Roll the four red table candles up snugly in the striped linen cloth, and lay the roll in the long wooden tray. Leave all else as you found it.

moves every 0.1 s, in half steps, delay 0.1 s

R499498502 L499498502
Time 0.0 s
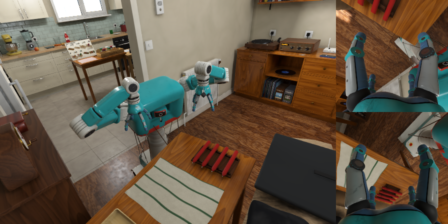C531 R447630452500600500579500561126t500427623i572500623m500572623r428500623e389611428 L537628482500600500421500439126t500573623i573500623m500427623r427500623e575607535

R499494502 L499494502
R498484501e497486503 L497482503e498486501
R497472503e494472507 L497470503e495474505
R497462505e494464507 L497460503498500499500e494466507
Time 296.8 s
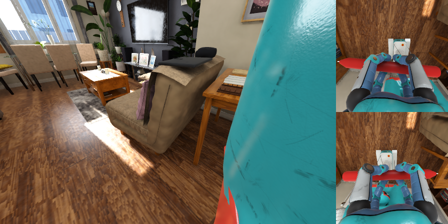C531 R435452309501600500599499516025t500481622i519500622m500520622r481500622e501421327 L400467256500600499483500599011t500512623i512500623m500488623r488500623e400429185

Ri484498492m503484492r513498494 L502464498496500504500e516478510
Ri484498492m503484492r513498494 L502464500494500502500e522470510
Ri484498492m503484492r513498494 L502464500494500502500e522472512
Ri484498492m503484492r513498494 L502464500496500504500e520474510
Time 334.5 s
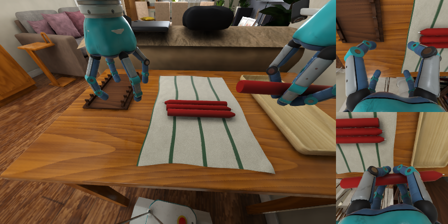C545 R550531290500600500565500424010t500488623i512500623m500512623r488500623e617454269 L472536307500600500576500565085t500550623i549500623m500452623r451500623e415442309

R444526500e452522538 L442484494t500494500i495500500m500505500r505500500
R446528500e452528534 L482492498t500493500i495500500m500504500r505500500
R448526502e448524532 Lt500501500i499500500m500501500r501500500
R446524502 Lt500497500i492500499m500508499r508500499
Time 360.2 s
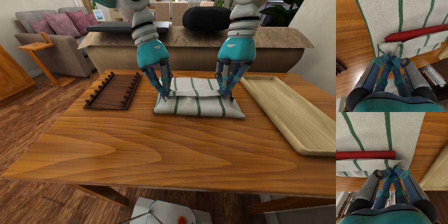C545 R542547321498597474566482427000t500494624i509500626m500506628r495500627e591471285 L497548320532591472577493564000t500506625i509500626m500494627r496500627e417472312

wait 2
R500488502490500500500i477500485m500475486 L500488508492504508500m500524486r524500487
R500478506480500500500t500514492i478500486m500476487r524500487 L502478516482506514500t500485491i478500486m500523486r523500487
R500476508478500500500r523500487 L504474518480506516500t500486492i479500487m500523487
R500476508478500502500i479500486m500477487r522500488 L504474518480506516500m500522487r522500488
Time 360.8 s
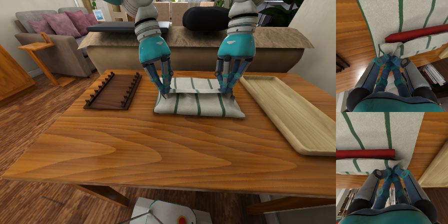C545 R542545321498594467566477429000t500494624i509500626m500506628r495500627e588472286 L497546322526590465578501562000t500506625i509500626m500494627r496500627e422472313

R500474508478500502500t500514493i479500487 L506472518480506518500i480500487
R500476506478500502500m500477488 L506474516480506516500
R500484502486500500500 L502484508488504510500i480500488m500522488r521500489
Ri479500487r521500489
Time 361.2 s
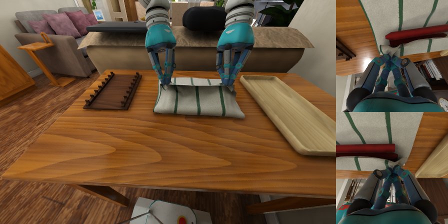C545 R543540323497588452566466434000t500494625i509500626m500506628r496500627e579474288 L498541325513586451580520557000t500506625i509500626m500494627r496500627e434473313

Rt500513492m500478488
hold
R500498500t500512493i481500488m500480489r519500490 L500496500t500488493i482500489m500520489r519500490
R500492504t500511495i483500490m500482491r517500492 L500490504496500504500t500489494i484500491m500517491r517500492
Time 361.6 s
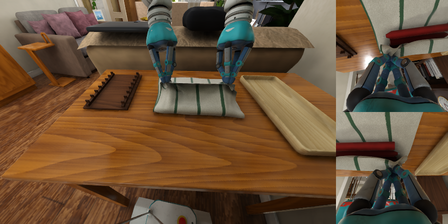C545 R543540323497587450566464434000t500494624i509500626m500506628r496500627e577474288 L498541326511586449580522556000t500506625i509500626m500494628r495500627e435473313

R500484508t500509495i485500491m500484492r514500493 L502484510494500506500t500490495i486500492m500515492r514500493
R500480510t500509496i486500492m500486493r513500494 L504482512494500508500t500491495i487500493m500514493r513500494
R500480510t500508496i487500493m500487494r512500495 L502482512494500508500t500492496i488500494m500513494r512500495
R500482508i488500493r511500495 L500482510494502508500i489500494m500512494r511500495
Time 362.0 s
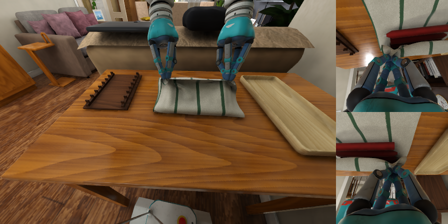C545 R543538324497587450566464434000t500494625i510500626m500506628r496500627e576473288 L498539327509584447579527555000t500506625i510500626m500493627r495500627e440473313

R500484508t500507497i488500494m500488495 L500484508494502508500
R500488504r511500495 L500488504t500493497i489500495m500511495r511500496
Ri489500494 Li490500495
Rm500489495r511500495 L500496500500500500500
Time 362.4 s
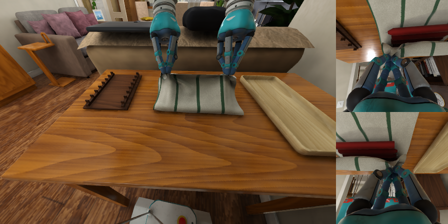C545 R543535327497587450566464434000t500494625i510500626m500507628r494500628e573472289 L498535330503582443578534553000t500506625i510500626m500493628r495500627e446473312

hold
Ri489500495 Lr511500495
Rt500506497
Lm500510495
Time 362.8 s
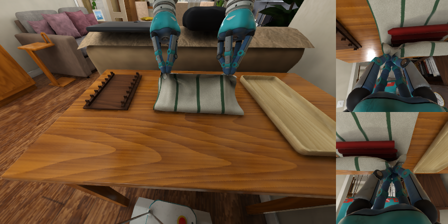C545 R543535327497587450566464434000t500494625i510500626m500506628r494500628e573472289 L499535330503582443578534553000t500506625i510500626m500493628r494500628e446473311

hold
R500504500502500500500t500509496i486500493m500486494r514500494 L500504498502500502500t500491495i487500493m500514493r514500493
R500524506508500500500t500512493i481500489m500480490r520500490 L500522502514500508500t500488493i482500490m500519490r520500490
R500542508514500500500t500513492i479500487m500478488r523500488 L502540506522500512500t500486492i480500488m500521488r522500488
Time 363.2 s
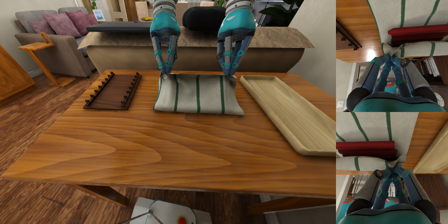C545 R543535327497587451566465434000t500494625i510500626m500506628r494500628e573473289 L499536330503582443578534553000t500506625i510500626m500493627r494500628e447473311

R500548506514500500500m500478488 L502546506520498510500
R502542504510500500500 L502546504514498506500
R500534498506500500500i479500488 L500536502508500502500
R500524496t500512493i480500489m500480489r521500489 L500524498504500500500t500488493i482500489m500519489r520500489
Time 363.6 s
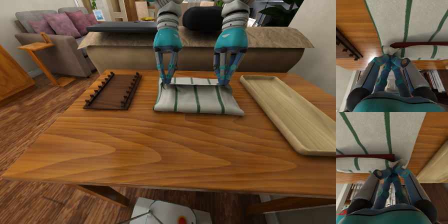C545 R543545329497591458566471431000t500494624i509500626m500506628r495500628e575477288 L499546332497589455575532558000t500506625i509500626m500494627r495500627e448475311

R502516496t500501497i492500494m500492495r508500495 L498514496t500499497i493500494m500507495r507500496
R500508496t500485500i510500497m500515499r487500498 L498508496t500516500i510500498m500485499r487500498
Rt500479499i520500497m500522497r477500496 L498500498t500522499i519500498m500477497r476500498
R498494498t500478499i522500498m500523496r476500497 L500494498t500519499i521500499m500478497r476500497
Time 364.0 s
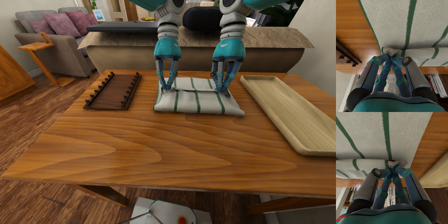C545 R543550328497591459566471431000t500493624i510500625m500506627r494500628e575479288 L499550331497590456575531559001t500507624i510500625m500493627r494500627e448477310

Rt500488499i515500500m500516497r483500498 L500492498t500512499i514500500r483500498
R500490500502500500500i506500501 L500490498502500500500r492500498
R502484502506500498500 L502480502510500498500t500502500
R502474506512500498500 L506470506518500498500
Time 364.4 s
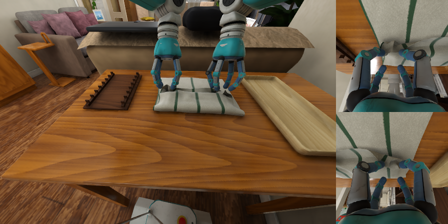C545 R543549328497592460566472431044t500470623i530500623m500528623r472500623e575478288 L499550331497590457575531559045t500530623i529500623m500471623r472500624e448476311

R502458512522500498500 L508456510528500498500
R502452514528500500500 L508452512530500498500
R500468506518500500500 L504470506
L502490500504500500500
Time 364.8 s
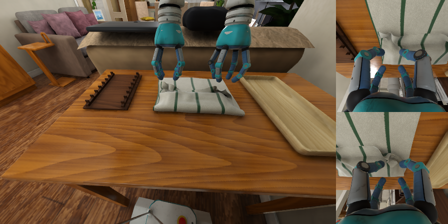C545 R543543331499596471566479428046t500470623i530500624m500530623r470500623e583470287 L500543334498596472575520563046t500530623i530500623m500470623r470500623e442466313

hold
hold
hold
hold
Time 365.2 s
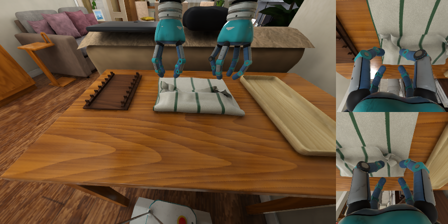C545 R543541331499597476566483427046t500470623i530500624m500530623r470500623e584469287 L501541334499597476575517564046t500530623i530500623m500470623r470500623e442465312

R506502530514500498500t500498500i502500500m500502500r498500500 L496504530514500500500t500502500i502500500m500498500r498500500
R514506560530500498500t500496500i504500500m500504500r496500500 L494510560528500498500t500504500i504500500m500496500r496500500
R516508570536500498500m500504500r496500500 L494512572532500498500t500504500i504500500m500496500r496500500
R516508570536500498500t500497500i504500500m500504500r496500500 L494512570532500498500t500503500i504500500m500496500r496500500
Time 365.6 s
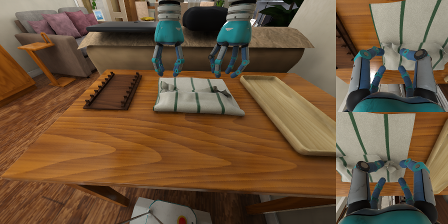C545 R545542338500599487566490425050t500468623i531500624m500531623r469500623e584469287 L500542341499599486575510565050t500532623i531500623m500469623r469500623e442465313

R514510568536500498500t500497500i504500500m500504500r496500500 L496512570532500498500t500503500i504500500m500496500r496500500
R516512570536500498500t500496500i504500500m500504500r496500500 L494514570534500498500t500504500i504500500m500496500r496500500
R516514570536500498500t500496500i504500500m500504500r496500500 L494514568534500498500t500504500i504500500m500496500r496500500
R514512564534500498500 L492510562530500498500
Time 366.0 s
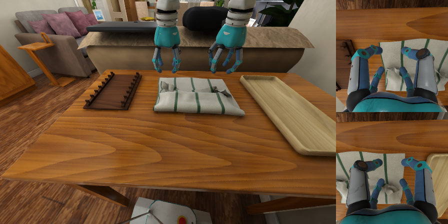C545 R548544353501599510566507425057t500464623i535500624m500535623r465500623e582471287 L499545356500600507575495566057t500535623i535500623m500464623r465500623e444466312

R508504538522500498500t500499500 L496504538518500498500
R504498512 L498500512
R500496500
hold
